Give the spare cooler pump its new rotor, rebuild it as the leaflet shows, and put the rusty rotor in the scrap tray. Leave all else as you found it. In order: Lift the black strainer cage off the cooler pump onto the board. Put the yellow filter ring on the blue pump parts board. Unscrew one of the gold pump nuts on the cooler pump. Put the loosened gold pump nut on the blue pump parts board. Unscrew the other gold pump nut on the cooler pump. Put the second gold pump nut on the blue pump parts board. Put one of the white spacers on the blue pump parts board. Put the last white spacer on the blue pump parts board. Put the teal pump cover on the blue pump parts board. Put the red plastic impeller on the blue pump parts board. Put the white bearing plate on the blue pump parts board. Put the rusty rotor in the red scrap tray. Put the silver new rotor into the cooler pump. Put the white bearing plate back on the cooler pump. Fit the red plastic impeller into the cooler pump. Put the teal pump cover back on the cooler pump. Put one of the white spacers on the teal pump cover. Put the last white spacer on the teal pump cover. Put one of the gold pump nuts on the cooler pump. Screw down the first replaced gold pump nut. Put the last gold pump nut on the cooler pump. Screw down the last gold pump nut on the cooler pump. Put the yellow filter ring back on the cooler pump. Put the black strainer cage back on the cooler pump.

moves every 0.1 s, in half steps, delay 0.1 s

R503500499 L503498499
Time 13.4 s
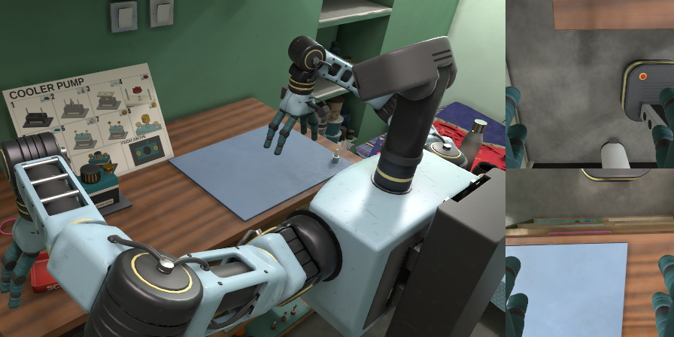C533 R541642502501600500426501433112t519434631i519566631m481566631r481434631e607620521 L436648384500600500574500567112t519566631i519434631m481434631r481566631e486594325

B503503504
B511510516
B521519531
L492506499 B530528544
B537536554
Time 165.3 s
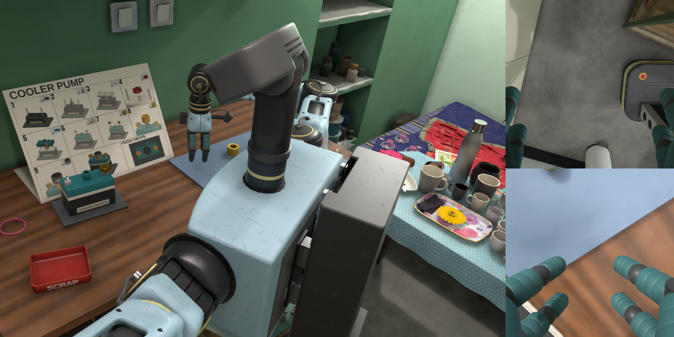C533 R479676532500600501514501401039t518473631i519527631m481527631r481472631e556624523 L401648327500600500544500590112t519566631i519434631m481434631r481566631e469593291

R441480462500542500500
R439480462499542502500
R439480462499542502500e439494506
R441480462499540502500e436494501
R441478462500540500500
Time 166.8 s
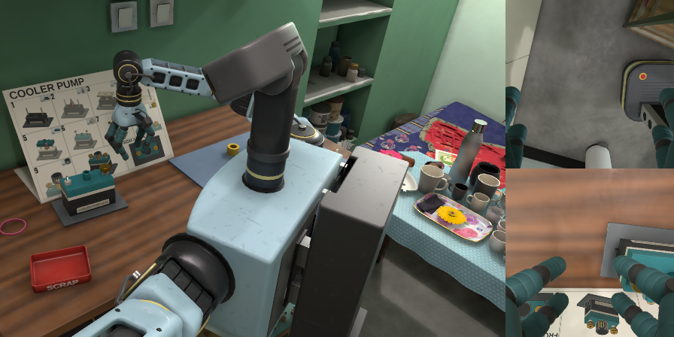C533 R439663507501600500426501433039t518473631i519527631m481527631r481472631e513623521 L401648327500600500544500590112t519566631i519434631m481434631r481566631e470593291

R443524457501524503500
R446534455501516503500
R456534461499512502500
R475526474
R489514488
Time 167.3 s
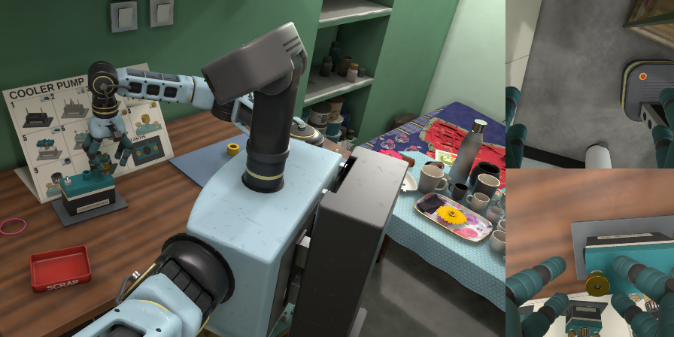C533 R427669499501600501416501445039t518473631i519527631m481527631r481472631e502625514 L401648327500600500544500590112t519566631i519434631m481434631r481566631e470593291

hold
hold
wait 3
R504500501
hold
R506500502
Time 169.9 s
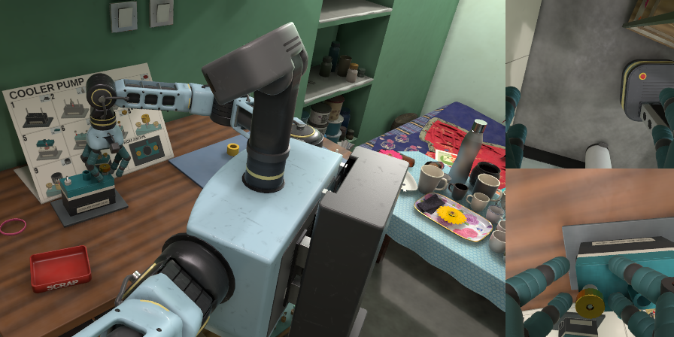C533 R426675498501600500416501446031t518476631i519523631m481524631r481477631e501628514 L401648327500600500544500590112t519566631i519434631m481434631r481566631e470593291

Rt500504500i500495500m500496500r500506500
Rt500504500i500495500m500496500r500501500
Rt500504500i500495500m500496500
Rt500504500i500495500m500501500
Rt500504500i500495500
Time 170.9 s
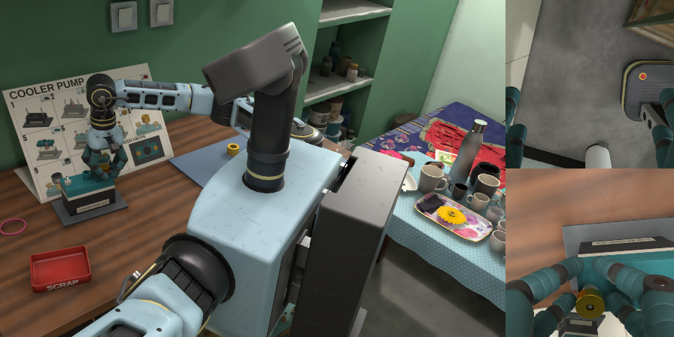C533 R426675498501600500416501446005t518488631i519509631m481521631r481480632e501628514 L401648327500600500544500590112t519566631i519434631m481434631r481566631e470593291

Rt500504500
Rt500504500
Rt500501500m500499500r500503499
Rt500503498i500492496m500493498r500509497
Rt500508495i500485492m500485495r500516494
Rt500513493i500478487m500478491r500523490
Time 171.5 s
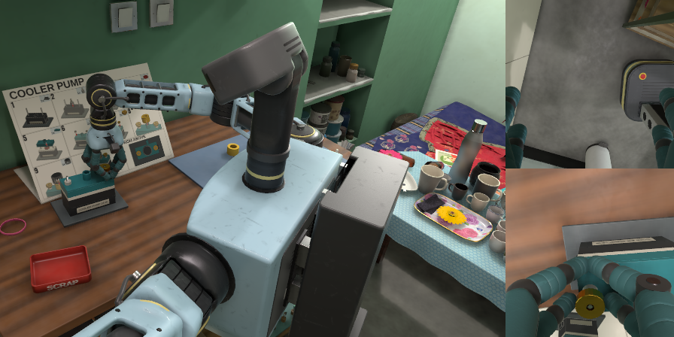C533 R426675498501600500416501446000t518492631i519505631m481520631r481481631e501628514 L401648327500600500544500590112t519566631i519434631m481434631r481566631e470593291

Rt500513493i500479487r500523490
hold
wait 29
R504498499500498500500
R504498499500496500500
hold
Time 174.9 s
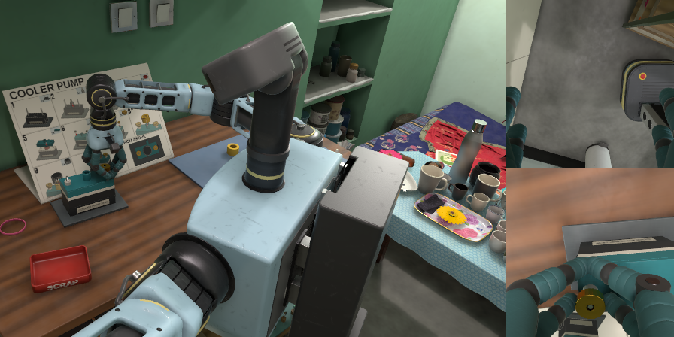C533 R426676498501600500416501446000t518494630i519504630m481518630r481482631e501628514 L401648327500600500544500590112t519566631i519434631m481434631r481566631e470593291

R504498501500496500500
R504498501500492500500
R504498501500486500500
R506498502500480500500
R506498502500478500500
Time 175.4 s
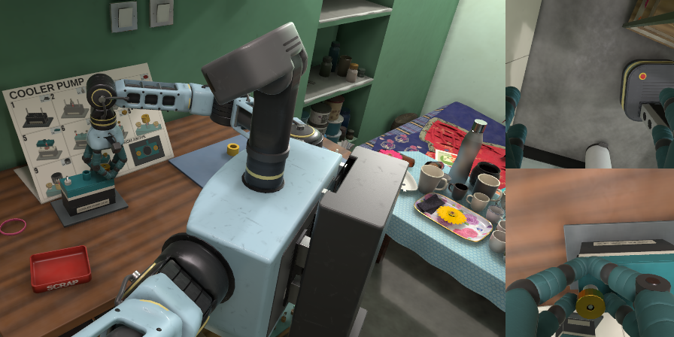C533 R426676498501600500418501442000t518494630i519504630m481518630r481482631e501628514 L401648327500600500544500590112t519566631i519434631m481434631r481566631e470593291

R506498502500478500500
R506498502500478500500
R506498502502478501500
R508498503502478501500
R507498505500478500500
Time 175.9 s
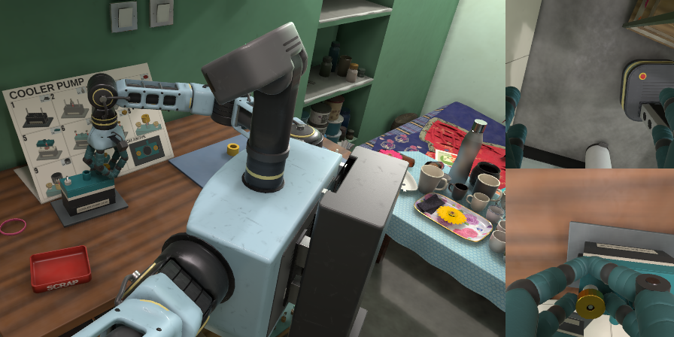C533 R427675499501600501430501428000t518494630i519504630m481518630r481482631e501628514 L401648327500600500544500590112t519566631i519434631m481434631r481566631e470593291

R507498505500476500500
R505498504500476500500
R505498504499478502500
R505498504499478502500
R506498502500478500500
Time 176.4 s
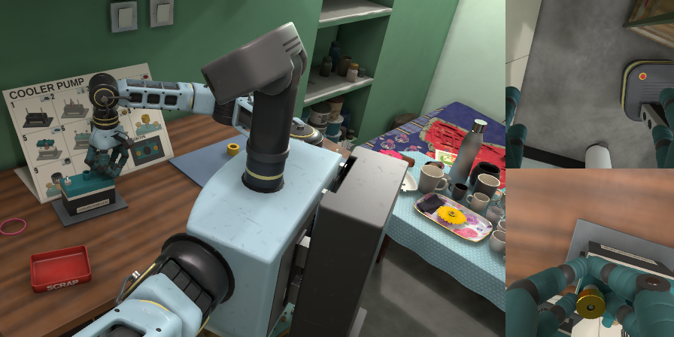C533 R428675500501600501444501417000t518494630i519504630m481519630r481483631e502628515 L401648327500600500544500590112t519566631i519434631m481434631r481566631e470593291

R506498502500478500500
R505498504500478500500
R505498504500478500500
R505498504500478500500
R505498504500480500500
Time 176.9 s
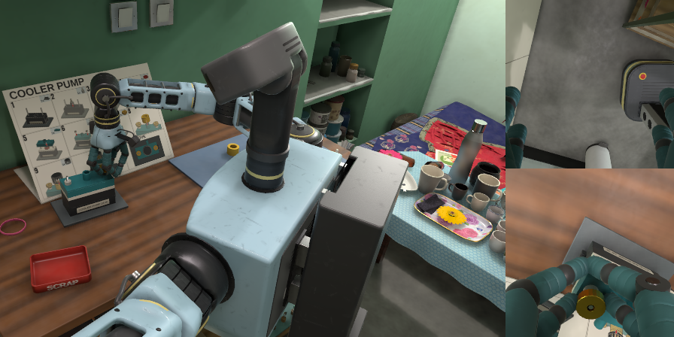C533 R428675500500600501459501409000t518494630i519504630m481518630r481483631e503627515 L401648327500600500544500590112t519566631i519434631m481434631r481566631e470593291

R503498503500484500500e500492500
R504498501500488500500
hold
hold
hold
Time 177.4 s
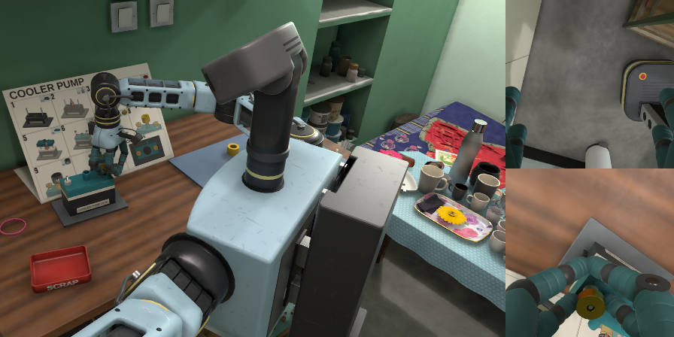C533 R428675501501600501470501405000t518494630i519504630m481518630r481483631e503626515 L401648327500600500544500590112t519566631i519434631m481434631r481566631e470593291

hold
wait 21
R504498501500490500500
R502498505500478500500
R504498508500464500500
R504498508499454502500
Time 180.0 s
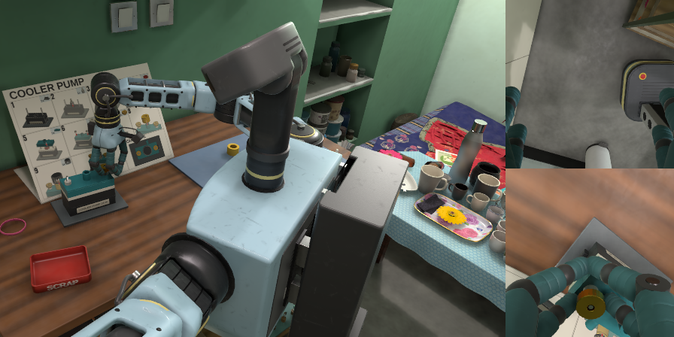C533 R428675501501600501478501402000t518494630i519504630m481518630r481483631e503626515 L401648327500600500544500590112t519566631i519434631m481434631r481566631e470593291

R503498510499448502500
R503498510500444500500
R503498510502444501500
R501498509502444501500
R500498511500444500500
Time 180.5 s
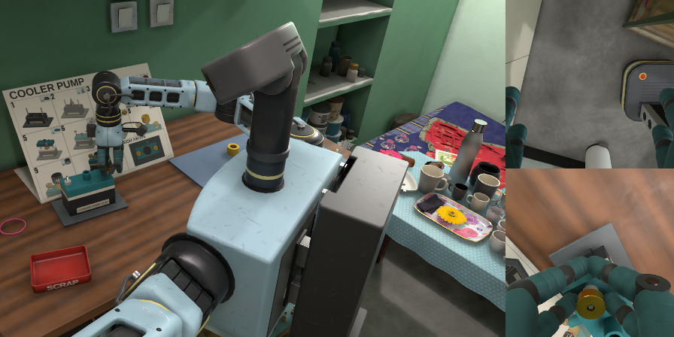C533 R428675503500600501519501402000t518494630i519504630m481518630r481483631e503626515 L401648327500600500544500590112t519566631i519434631m481434631r481566631e470593291

R500498511500444500500
R499498510500444500500
R499498510500444500500
R499498510500444500500
R499498510500444500500
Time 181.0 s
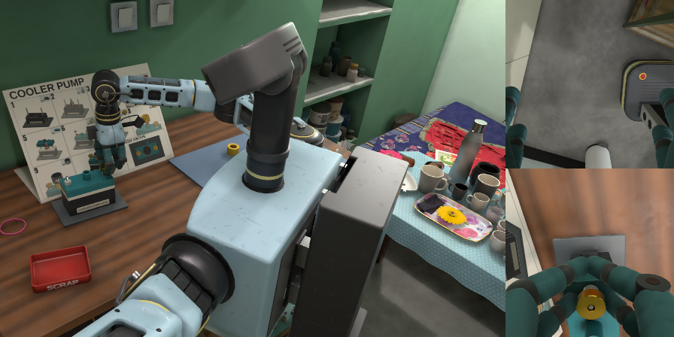C533 R427675505500600501559500419000t518494630i519504630m481519630r481483631e503626515 L401648327500600500544500590112t519566631i519434631m481434631r481566631e470593291

R497498508499446502500
R497498509499446502500
R495498507499444502500
R495498507502444501500
R494498506502444501500
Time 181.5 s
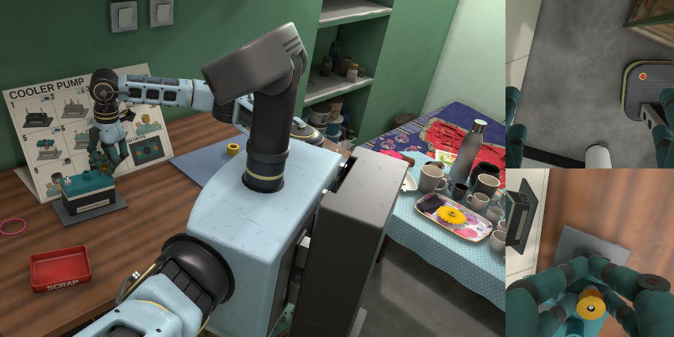C533 R426675507500600500587500451000t518494630i519504630m481519630r481483631e502626515 L401648327500600500544500590112t519566631i519434631m481434631r481566631e470593291

R494498506500444500500
R494498504500444500500
R494498504500444500500
R495498502499446502500
R495498502499446502500
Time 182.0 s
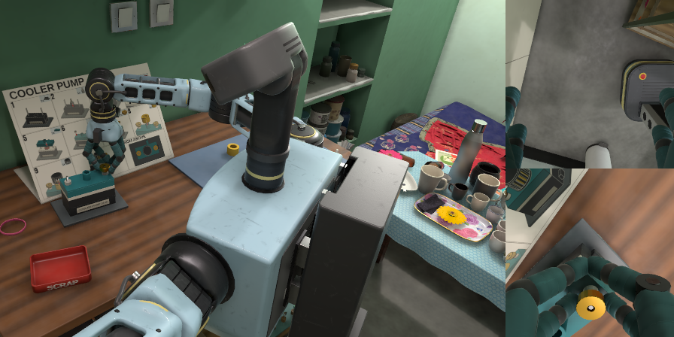C533 R423675507500600500600500493000t518494630i519504630m481519630r481483631e500626513 L401648327500600500544500590112t519566631i519434631m481434631r481566631e470593291

R495498502500444500500
R493498502500444500500
R494498500500444500500
R494498500499444502500
R494498498499444502500
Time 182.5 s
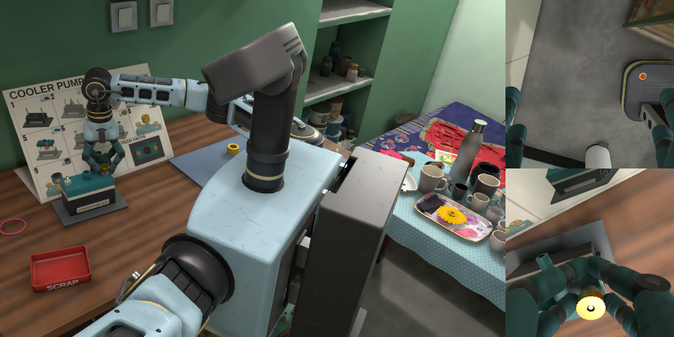C533 R422675507500600500595500531000t518494630i519504630m481518630r481483631e498625512 L401648327500600500544500590112t519566631i519434631m481434631r481566631e470593291

R494498498500444500500
R494498498500444500500
R497498497500446500500
R497498497499454502500
R498498499499464502500
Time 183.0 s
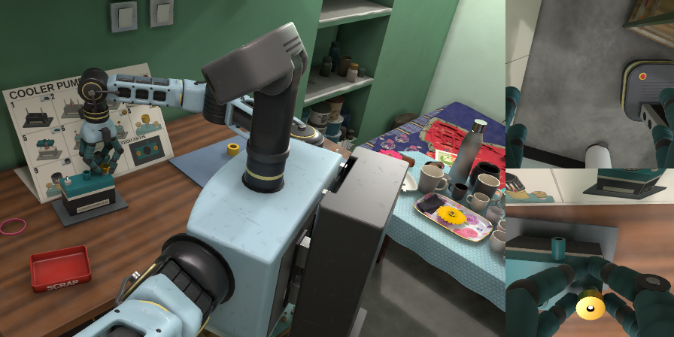C533 R420675505500600500570500571000t518494630i519504630m481518630r481483631e496625511 L401648327500600500544500590112t519566631i519434631m481434631r481566631e470593291

R500498500500478500500
hold
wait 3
R504500501
hold
hold
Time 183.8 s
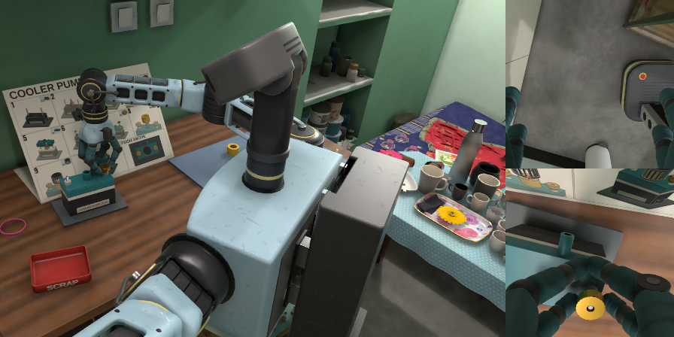C533 R419675505500600500560500580000t518494630i519504630m481518630r481483631e496625510 L401648327500600500544500590112t519566631i519434631m481434631r481566631e470593291

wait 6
Rt500508496i500485491m500483494r500518493
Rt500495500i500502498m500494498r500506498
Rt500484501i500518500m500505500r500494500
Rt500482501i500522501m500508501r500491500
Rm500509501r500491500
Rm500505501
Rm500502500r500498500
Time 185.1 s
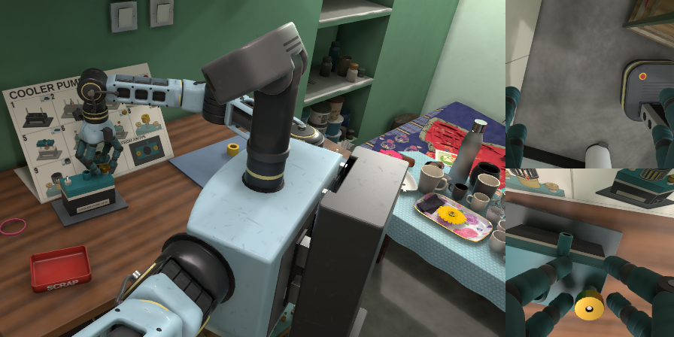C533 R419675505500600500561500579029t518476631i519522631m481524631r481476631e496625510 L401648327500600500544500590112t519566631i519434631m481434631r481566631e470593291

hold
R504498501499514502500
R504498506499534502500
R509498510500562500500
R513498511500588500500
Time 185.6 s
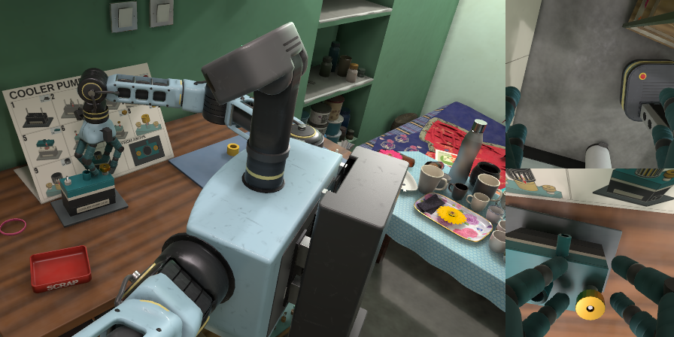C533 R419675505500600500567501574036t518474631i519526631m481526631r481473631e496625511 L401648327500600500544500590112t519566631i519434631m481434631r481566631e470593291

R518498509500604500500
R519498507502610501500
R520500505500612500500
R521500501500612500500
R522500497500612500500
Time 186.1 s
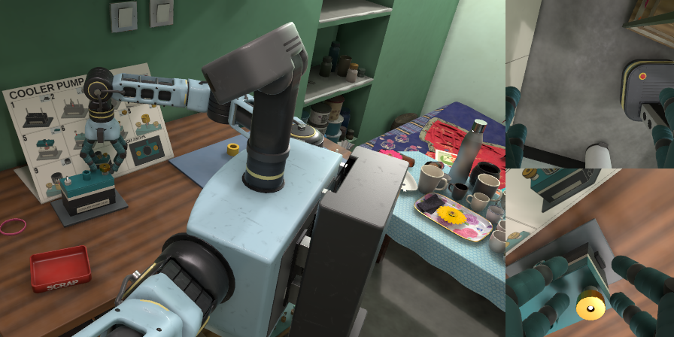C533 R423675507499600501600501507036t518474631i519526631m481526631r481473631e499626513 L401648327500600500544500590112t519566631i519434631m481434631r481566631e470593291

R521498495500612500500
R518498491500612500500
R516498491500612500500
R514500486498612499500
R512500485497612501500
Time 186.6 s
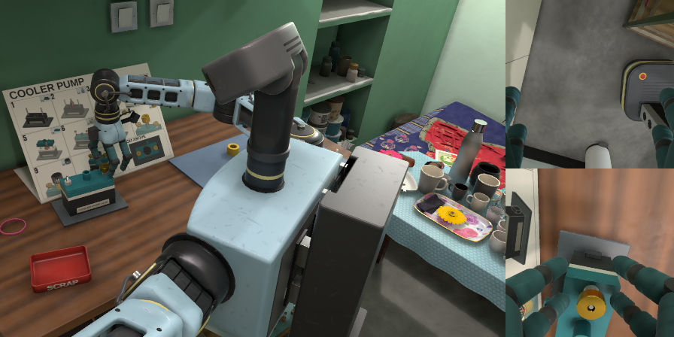C533 R427675506500600501570501429036t518474631i519526631m481526631r481473631e503627515 L401648327500600500544500590112t519566631i519434631m481434631r481566631e470593291

R510500484499612502500
R506498483500612500500
R502498482500614500500
R500498481498614499500
R497500484500612500500
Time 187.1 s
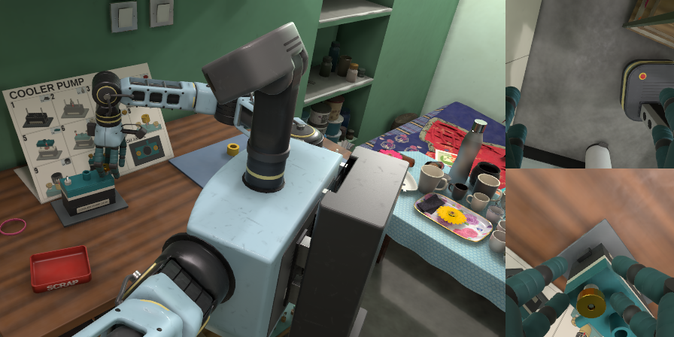C533 R428675502500600501490501400036t518474631i519526631m481526631r481473631e503628515 L401648327500600500544500590112t519566631i519434631m481434631r481566631e470593291

R495500485500612500500e488498492
R492500487499598502500
R494500492499580502500
R498500495499550502500
R501498498500524500500
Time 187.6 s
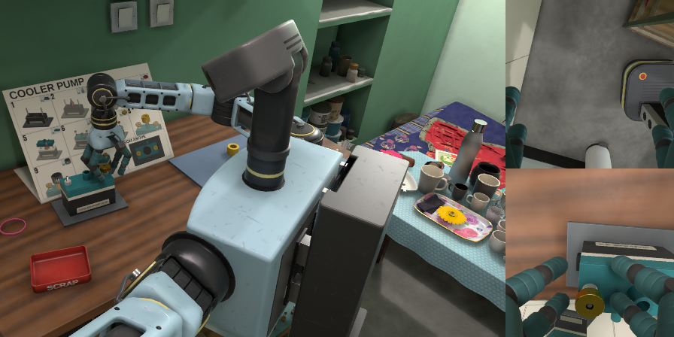C533 R427675498501600501422501437036t518474631i519526631m481526631r481474631e501628514 L401648327500600500544500590112t519566631i519434631m481434631r481566631e470593291

R502498501500508500500
R502498501
hold
Rt500502500i500498500m500498500r500502500
Rt500504500i500495500m500495500r500505500
Rt500504500
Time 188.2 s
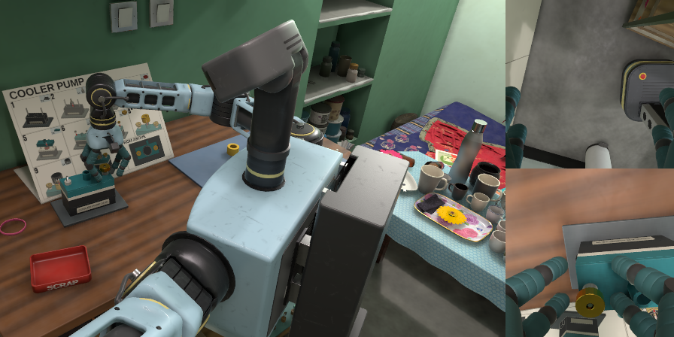C533 R426675498501600501416501446035t518475631i519526631m481526631r481474631e501628514 L401648327500600500544500590112t519566631i519434631m481434631r481566631e470593291

Rt500504500i500495500m500495500r500505500
Rt500504500i500495500m500495500r500505500
Rt500504500i500495500m500495500r500505500
Rt500504500i500495500m500495500r500505500
Rt500504500i500495500m500501500r500500501
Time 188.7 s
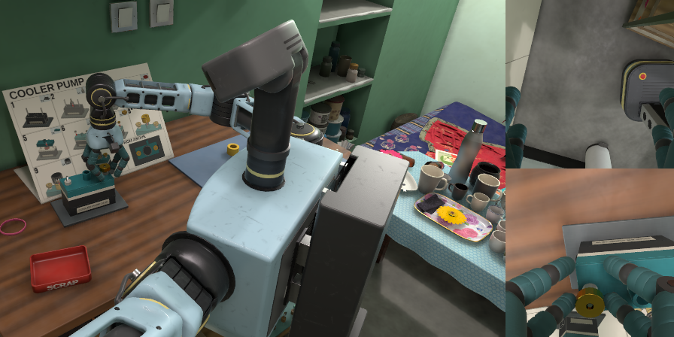C533 R426675498501600501416501446023t518480631i519519631m481520631r481480631e501628514 L401648327500600500544500590112t519566631i519434631m481434631r481566631e470593291

Rt500504500i500495500m500501500r500499500
Rt500504500i500495500
Rt500504500i500495500
Rt500504500i500495500
Rt500504500i500495500
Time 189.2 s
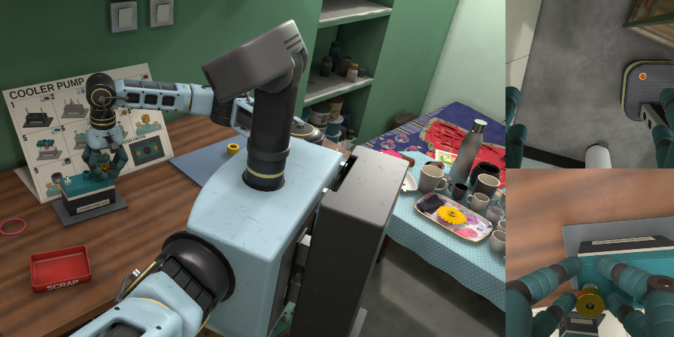C533 R426675498501600501416501446009t518487631i519512631m481520631r481480631e501628514 L401648327500600500544500590112t519566631i519434631m481434631r481566631e470593291

Rt500504500i500495500
Rt500504500i500495500
Rt500504500
Ri500499500m500498500r500501500
Rt500503498i500494497m500492498r500507498
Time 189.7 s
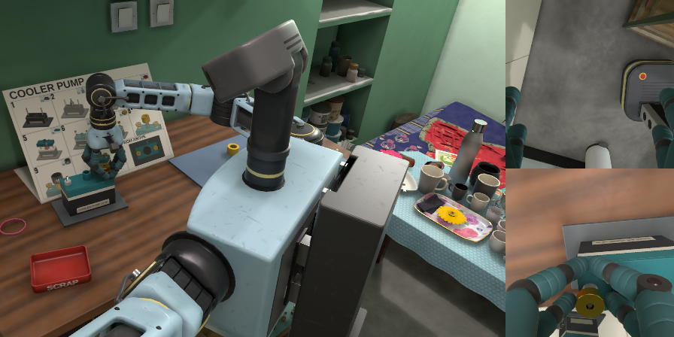C533 R426675498501600501416501446000t518493631i519506632m481520631r481480631e501628514 L401648327500600500544500590112t519566631i519434631m481434631r481566631e470593291

Rt500507497i500488494m500486496r500513496
Rt500510495i500483491m500481493r500518493
hold
Rm500483493
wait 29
R504500501500492500500
R506500502500482500500
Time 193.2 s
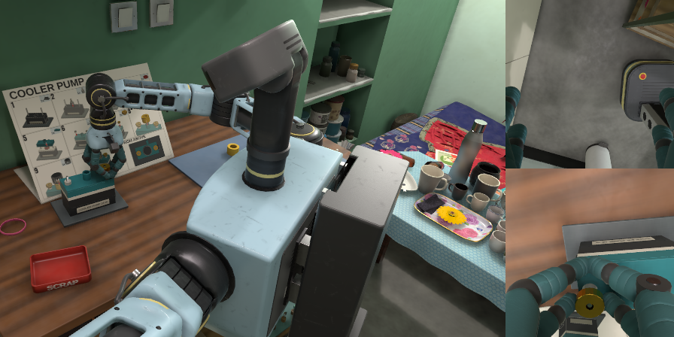C533 R426675498501600501416501446000t518494630i519505631m481518631r481482631e501628514 L401648327500600500544500590112t519566631i519434631m481434631r481566631e470593291

R507500505500468500500
R509500505500454500500
R510498508500446500500
R510498508500442500500
R509498510500442500500
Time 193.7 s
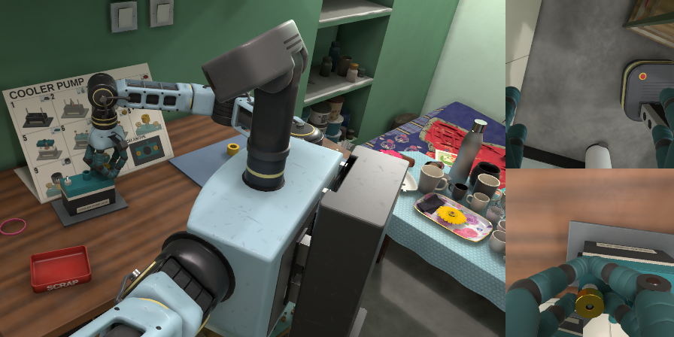C533 R427675499500600501433501426000t518494630i519505631m481517631r481482631e502628514 L401648327500600500544500590112t519566631i519434631m481434631r481566631e470593291

R507498509500442500500
R507498509500442500500
R507500511500442500500
R505500510500442500500
R505498510500442500500
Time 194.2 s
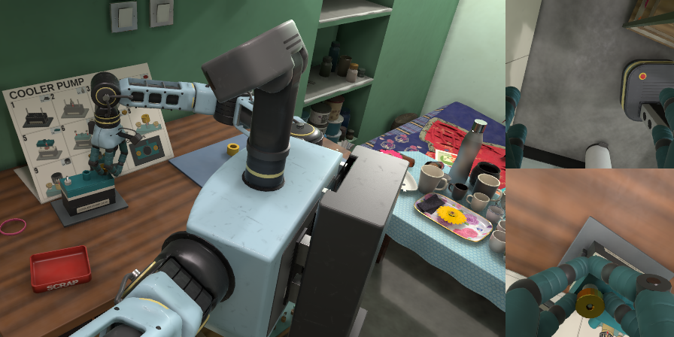C533 R428675501500600501472501404000t518494630i519505631m481518631r481483631e503628515 L401648327500600500544500590112t519566631i519434631m481434631r481566631e470593291

R504498512500440500500
R502498511500440500500
R502498511500442500500
R502498511500442500500
R500500511500442500500
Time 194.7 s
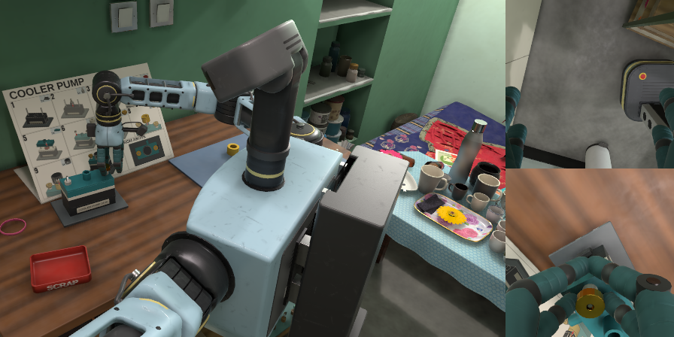C533 R428675503500600501513501401000t518494630i519505631m481518631r481483631e503627515 L401648327500600500544500590112t519566631i519434631m481434631r481566631e470593291

R500500511502442501500
R499498510502442501500
R499498510500440500500
R497500509500440500500
R497500509500442500500
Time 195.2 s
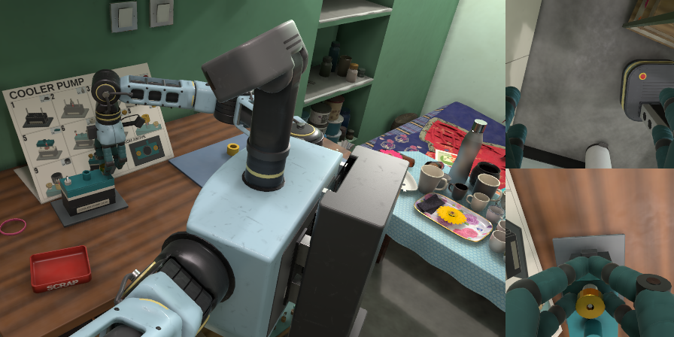C533 R427675505500600501559501420000t518494630i519505631m481518631r481483631e503627515 L401648327500600500544500590112t519566631i519434631m481434631r481566631e470593291

R497498509500442500500
R495498509500442500500
R495500507500442500500
R494500506502442501500
R494500506501442503500
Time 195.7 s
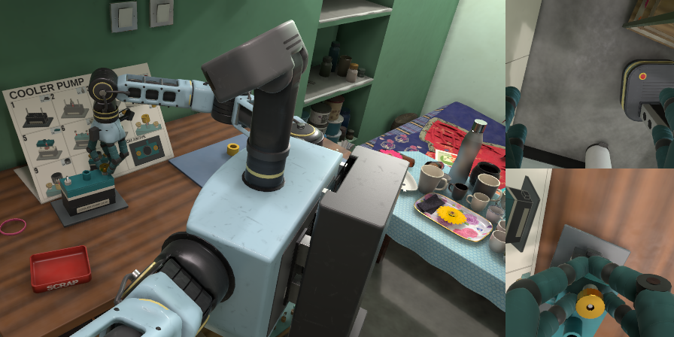C533 R426675506500600500587500450000t518494630i519505631m481518631r481483631e501626514 L401648327500600500544500590112t519566631i519434631m481434631r481566631e470593291

R494500506499440502500
R492500504500440500500
R492498504500442500500
R493498502500442500500
R493498502500442500500
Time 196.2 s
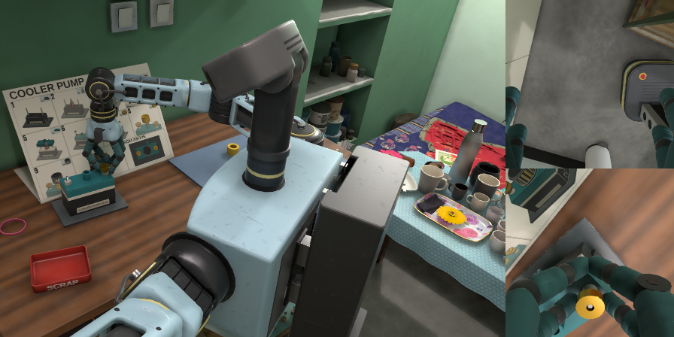C533 R423675507500600500600500499000t518494630i519505631m481518631r481483631e500626513 L401648327500600500544500590112t519566631i519434631m481434631r481566631e470593291

R493498502500442500500
R494498500499440502500
R494500500499440502500
R494500498499442502500
R494498498502442501500
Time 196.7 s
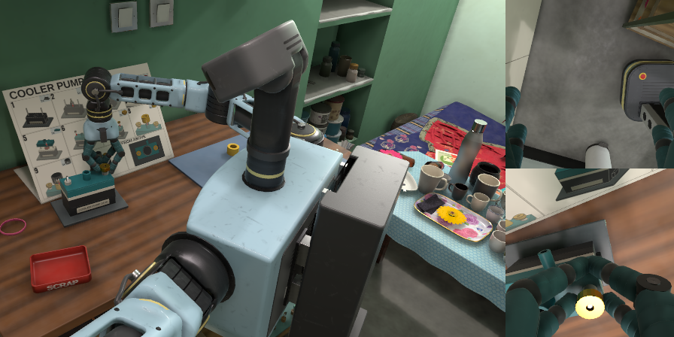C533 R421675507500600500590500543000t518494630i519505631m481517631r481483631e498626512 L401648327500600500544500590112t519566631i519434631m481434631r481566631e470593291

R495498496502442501500
R495500496500448500500
R497500497500458500500
R498500499500474500500
hold
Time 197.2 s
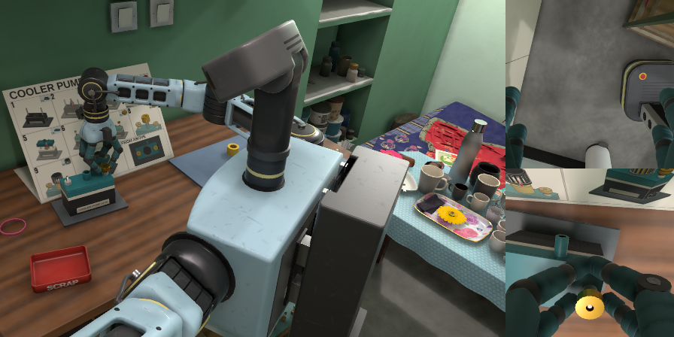C533 R419675505500600500565500576000t518494630i519505631m481517631r481482631e496625511 L401648327500600500544500590112t519566631i519434631m481434631r481566631e470593291

R501498503500496500500
hold
hold
R502500501
hold
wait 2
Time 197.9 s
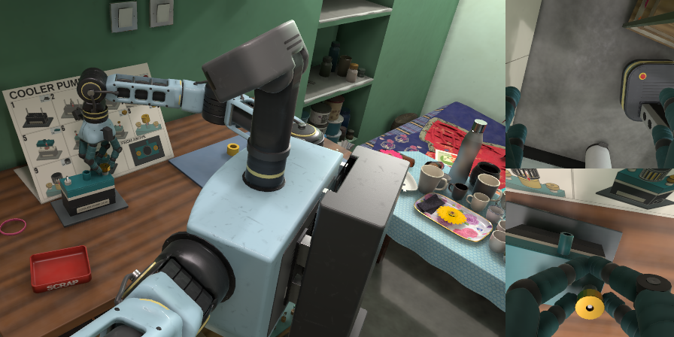C533 R419675505500600500561500580000t518494630i519505631m481517631r481482631e496625510 L401648327500600500544500590112t519566631i519434631m481434631r481566631e469593291

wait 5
Rt500508496i500486492m500485494r500515494
R501500503t500499499i500497497m500492497r500508497
Rt500486501i500513500m500503500r500497500
Rt500481501i500521501m500508501r500492501
Rm500509500r500492500
Rr500493500
Rr500497500
Rm500501500
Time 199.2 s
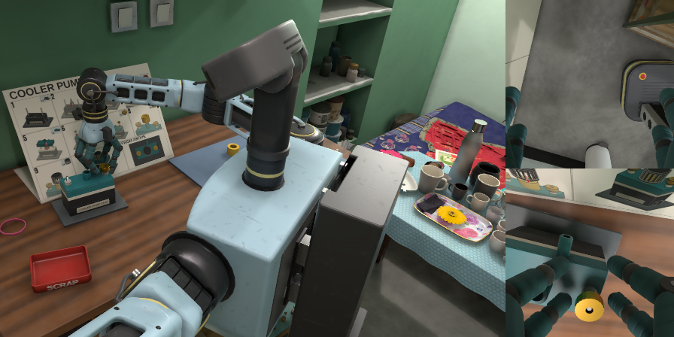C533 R419675505500600500561500579033t518475631i519524631m481525631r481475631e496625510 L401648327500600500544500590112t519566631i519434631m481434631r481566631e470593291

R504498501499508502500
R505498504499526502500
R508498507500550500500
R514498509500578500500
R518498510500598500500
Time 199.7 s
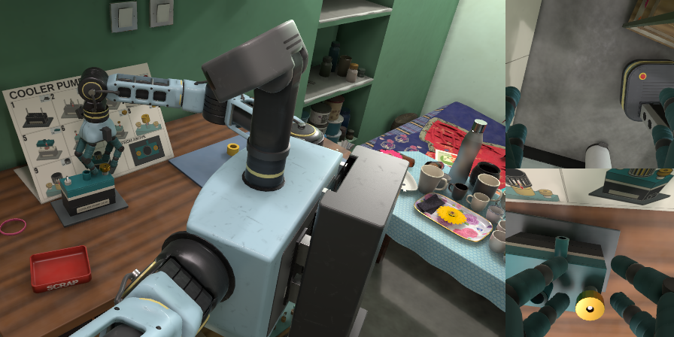C533 R419675506499600500571500570035t518474631i519526631m481526631r481474631e496625511 L401648327500600500544500590112t519566631i519434631m481434631r481566631e470593291

R520500509500608500500
R520500505500610500500
R520500503500612500500
R520498498500612500500
R520498497500612500500
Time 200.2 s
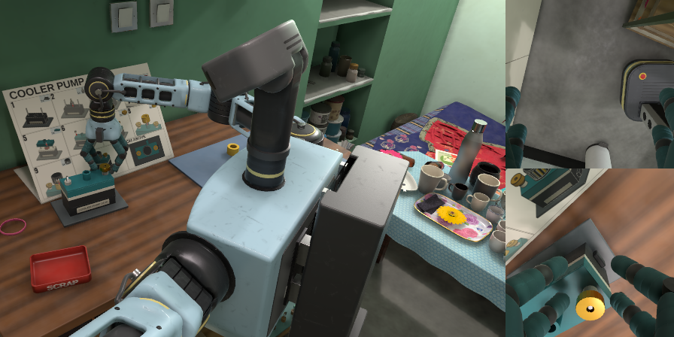C533 R423675507499600501600501497036t518474631i519526631m481526631r481474631e500626513 L401648327500600500544500590112t519566631i519434631m481434631r481566631e470593291

R520500492500612500500
R519500490500612500500
R515500486499612502500
R514498484499612502500
R510498482498612499500
